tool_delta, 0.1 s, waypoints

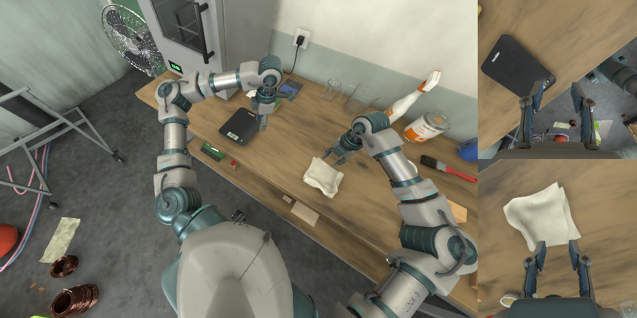R 374 580 294, 0 100 -1, -56 1 83, 39. L 89 509 427, 0 100 0, 14 0 -99, 48. Base. Camera 1590, 0 89 46, 100 0 0

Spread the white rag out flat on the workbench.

R501501504500500511501 L500500500500500499500 B501500500
